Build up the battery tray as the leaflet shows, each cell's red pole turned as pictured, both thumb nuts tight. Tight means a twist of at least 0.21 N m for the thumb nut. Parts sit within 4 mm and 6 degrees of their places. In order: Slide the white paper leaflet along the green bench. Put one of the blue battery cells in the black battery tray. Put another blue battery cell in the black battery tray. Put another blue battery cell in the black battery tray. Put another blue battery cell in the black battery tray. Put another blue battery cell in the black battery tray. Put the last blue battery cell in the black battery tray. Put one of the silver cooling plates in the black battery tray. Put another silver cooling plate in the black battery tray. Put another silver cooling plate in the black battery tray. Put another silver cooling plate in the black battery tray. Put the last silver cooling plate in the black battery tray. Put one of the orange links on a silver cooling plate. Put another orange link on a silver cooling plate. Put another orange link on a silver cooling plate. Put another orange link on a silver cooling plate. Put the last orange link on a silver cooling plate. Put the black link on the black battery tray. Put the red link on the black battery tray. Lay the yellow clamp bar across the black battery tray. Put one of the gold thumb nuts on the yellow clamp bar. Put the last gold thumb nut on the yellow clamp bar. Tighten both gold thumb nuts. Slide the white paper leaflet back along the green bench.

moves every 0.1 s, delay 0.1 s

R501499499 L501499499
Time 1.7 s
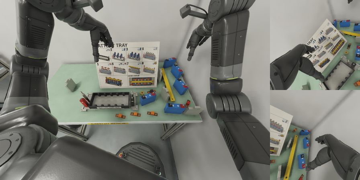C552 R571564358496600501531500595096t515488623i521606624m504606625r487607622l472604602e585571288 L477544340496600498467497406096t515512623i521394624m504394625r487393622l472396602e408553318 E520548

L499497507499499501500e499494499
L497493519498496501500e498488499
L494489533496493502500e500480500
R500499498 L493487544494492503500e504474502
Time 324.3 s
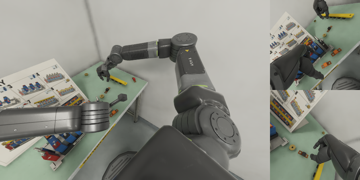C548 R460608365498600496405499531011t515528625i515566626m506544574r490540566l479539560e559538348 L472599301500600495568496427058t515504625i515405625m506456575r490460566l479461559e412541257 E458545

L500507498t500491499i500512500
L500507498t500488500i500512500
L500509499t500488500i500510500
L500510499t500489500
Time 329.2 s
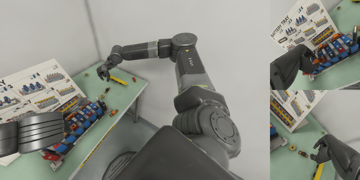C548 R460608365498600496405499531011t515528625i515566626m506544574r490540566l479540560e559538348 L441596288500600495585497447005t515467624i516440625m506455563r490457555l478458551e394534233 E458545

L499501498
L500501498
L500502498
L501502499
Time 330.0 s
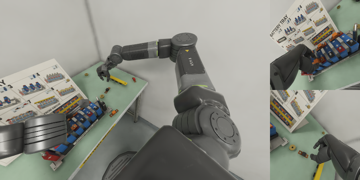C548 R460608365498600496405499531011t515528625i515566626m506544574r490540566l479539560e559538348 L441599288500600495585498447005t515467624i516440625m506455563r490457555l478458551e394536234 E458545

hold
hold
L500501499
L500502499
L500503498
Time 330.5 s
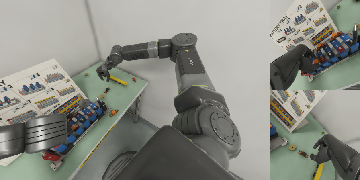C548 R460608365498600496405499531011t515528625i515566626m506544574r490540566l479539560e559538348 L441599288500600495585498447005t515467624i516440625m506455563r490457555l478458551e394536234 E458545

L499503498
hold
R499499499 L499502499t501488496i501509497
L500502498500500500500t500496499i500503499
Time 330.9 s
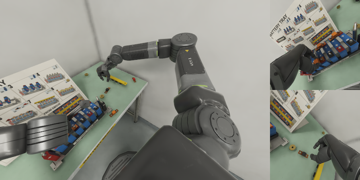C548 R460608366498600496405499531011t515528625i515566626m506544574r490540566l479539560e559538348 L441600288500600496585498447005t515468624i516441624m506455563r490457555l478458551e394537235 E458545

L501501497t500501500i500499500
L502500497i500498500
L502499497t500501500
L501498497i500499500
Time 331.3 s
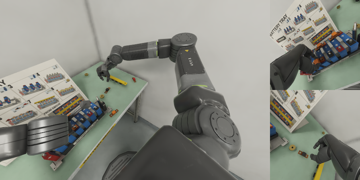C548 R460608365498600496405500531011t515528625i515566626m506544574r490540566l479539560e559538348 L441600288500600496585498447008t515470624i516439624m506455563r490457555l478458551e394537235 E458545

L501495499
L504486502
L511479507500501500500t500501500i500499500
L523484518500503500500m500500501e517487522
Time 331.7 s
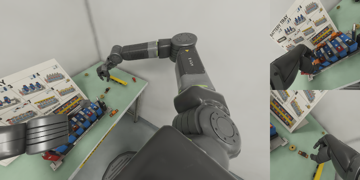C548 R460608365498600496405500531011t515528625i515566626m506544574r490540566l479539560e559538348 L442598288500600495585498447009t515470624i516438624m506455563r490457555l478458551e395536235 E458545

L535493529500505500500t500502500i499497501m500499504r500501502l500501501
L542500535500506499500t500502500i499497501m500501507r500502506l501502505
L544503536501506499500m500501504r500502504l500502504
L542505534501505499500t500501500i500498500m500501506r500502506l501501506
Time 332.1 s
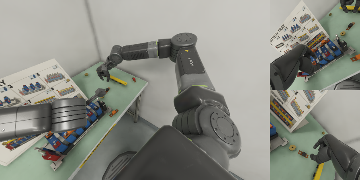C548 R460608365498600496405499531011t515528625i515566626m506544574r490540566l479540560e559538348 L455594299500600495581497442012t515472624i515435625m507455566r490458558l478459552e405533248 E458545

L541506532501505499500m500501505r500501505l500501504
L538508530501505499500m500500505r500501505l501501504e531529528
L534510527501505500500r500500502l500500502e528537524
L528516523501504500500r500500501e524534518
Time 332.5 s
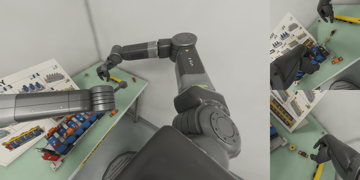C548 R460608365498600496405499531011t515528625i515566626m506544574r490540566l479539560e558538348 L473597313500600495577497436013t515473624i515433625m507457573r490460565l479461558e418540261 E458545

L522520518501503499500r500500501e521531513
L513522509e513527507
L505522503e506526502
L500514500e503520500
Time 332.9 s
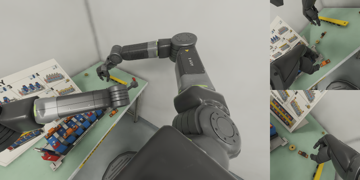C548 R460608365498600496405499531011t515528625i515566626m506544574r490540566l479539560e558538348 L483605320501600495574496433014t515473624i515433625m507456574r490460566l478461559e427553267 E458545

Le501514499
L500500499
hold
hold
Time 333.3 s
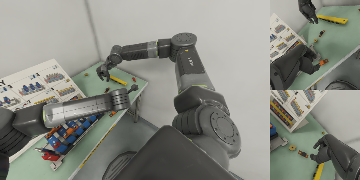C548 R460608365498600496405499531011t515528625i515566626m506544574r490540566l479539560e558538348 L483609321501600496574496433014t515473624i515433625m507456574r490460566l478461559e427559267 E458545

hold
L500506498
L500514499e502516499
L499521499e503527497
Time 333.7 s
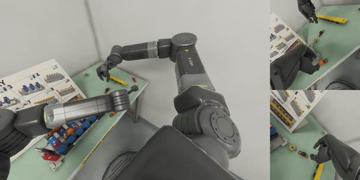C548 R460608365498600496405499531011t515528625i515566626m506544574r490540566l479539560e558538348 L483611321501600496574496433014t515473624i515433625m507456574r490460566l478461559e427559267 E458545

L499523499e503530495
L499520498e503525495
L500515498e503520496
L500509499e503514498
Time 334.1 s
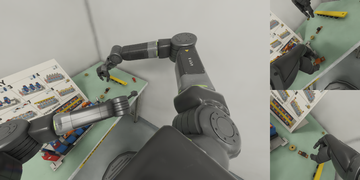C548 R460608365498600496405499531011t515528625i515566626m506544574r490540566l479539560e558538348 L482620321501600496574496433014t515473624i515433625m507456574r490460566l478461559e428570265 E458545

Le503510499
L500500499
hold
hold
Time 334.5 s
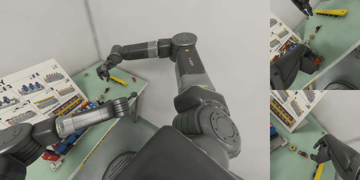C548 R460608365498600496405499531011t515528625i515566626m506544574r490540566l479539560e559538348 L483621321501600496574496433014t515473624i515433625m507456574r490460566l478461559e428575264 E458545

Lt500498500i500502500
L500499499500500501500t500496500i500504500
Li500504500
Lt500497500i500505500
Lt500497500i500505500
Lt500497500i500505500
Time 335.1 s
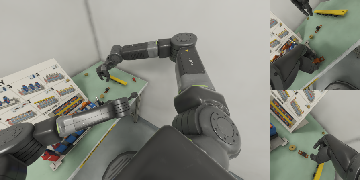C548 R460608365498600496405499531011t515528625i515566626m506544574r490540566l479539560e559538348 L483622321500600496574497433008t515469624i515437625m507456574r490460566l478461559e429575264 E458545

Lt500499500i500503499
Lt501493498i502509497m500500498r500500498l501500499
Lt502486495i503514494m500500497r500500497l501500497
Lt502483494i503515494
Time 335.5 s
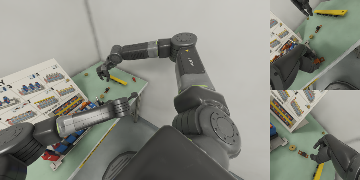C548 R460608365498600496405499531011t515528625i515566626m506544574r490540566l479540560e559538348 L483621321500600496574497433006t515469624i516439625m507456574r490460566l479461559e429575264 E458545

Li502515495m500500497r500500497
Lm500500497r500500497l500500498
Lm500500497l500500498
Li502516494m500500497r500500497l501499498
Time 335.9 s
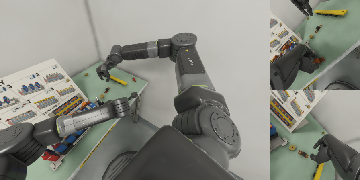C548 R460608365498600496405499531011t515528625i515566626m506544574r490540566l479539560e559538348 L483622321500600496574497433005t515467624i516440625m507456570r490460562l479461556e429575264 E458545

Lm500500497r500500497l501499498
hold
Li503516494m500500497r500499498l500500498
hold
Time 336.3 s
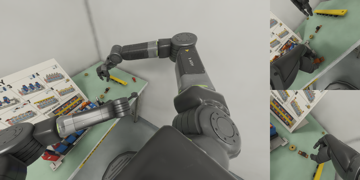C548 R460608365498600496405499531011t515528625i515566626m506544574r490540566l479539560e559538348 L483622321500600496574497433005t515467624i516440625m507456566r491460559l479460553e429575264 E458545

L500497499
L500493498m500499498r499499499l500499499
L500483498
L499474498
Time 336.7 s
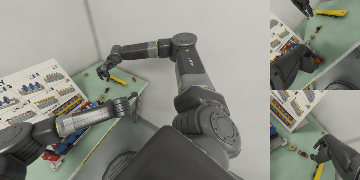C548 R460608365498600496405499531011t515528625i515566626m506544574r490540566l479539560e559538348 L483620321500600496574497433005t515467624i516440625m507455563r490459557l479459552e429574264 E458545

L495464497r500499499l500499499e495481502
L489460493500498500500e488466502
L479462487500496500500e478453497
L469469480500495500500e472451490
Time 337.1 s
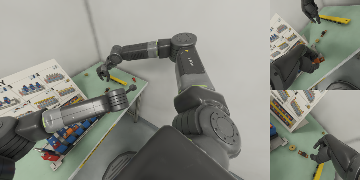C548 R460608365498600496405499531011t515528625i515566626m506544574r490540566l479539560e558538348 L479606319500600496575497434005t515467624i516440625m507455563r490458556l478458551e426566265 E458545

L461473475500494500500e467455481
L457478473499493500500e466457475
L459483474499493499500e471457473
L463488478499493499500e477462474
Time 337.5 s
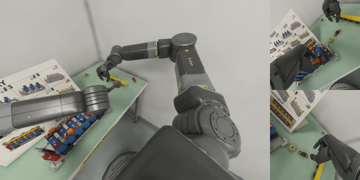C548 R460608365498600496405499531011t515528625i515566626m506544574r490540566l479539560e559538348 L463596310501600496581497441005t515467624i516440625m507455563r490458556l478458551e412547258 E458545

L474497484500495500500e484480481
L484505490500497500500
L493507495
L497504498
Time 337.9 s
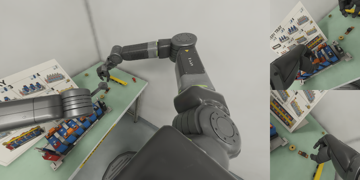C548 R460608365498600496405499531011t515528625i515566626m506544574r490540566l479539560e559538348 L453596305502600496584496446005t515467624i516440625m507455563r490458556l478458551e405538249 E458545

hold
L500499499
hold
hold
L500499499500497503500
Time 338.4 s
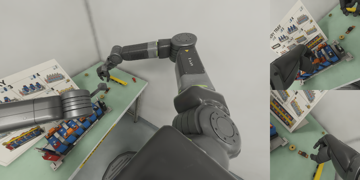C548 R460608365498600496405499531011t515528625i515566626m506544574r490540566l479539560e559538348 L453596305502600496584496446005t515467624i516440625m507455563r490458556l478458551e404539249 E458545

L499500500500495504500
L499501500500496503500
hold
L499501499
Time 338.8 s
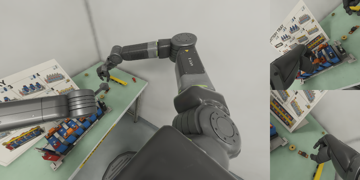C548 R460608365498600496405499531011t515528625i515566626m506544574r490540566l479539560e559538348 L453597305498600496587500450005t515467624i516440625m507455563r490458556l478458551e406538251 E458545

L499501499
L500502498
L501502498
L501502499
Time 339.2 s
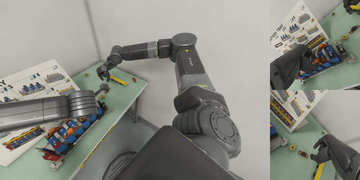C548 R460608365498600496405499531011t515528625i515566626m506544574r490540566l479539560e559538348 L452598305498600496587500450005t515467624i516440625m507455563r490458556l478458551e406539251 E458545

L500502499
L500502499
hold
L500501499
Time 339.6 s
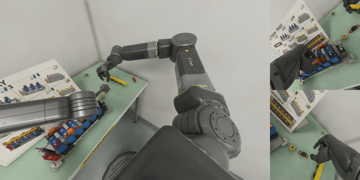C548 R460608365498600496405499531011t515528625i515566626m506544574r490540566l479539560e559538348 L452599305498600496587500450005t515467624i516440625m507455563r490458556l478458551e407540252 E458545

Lt503485495r500499499
L500499498
hold
hold
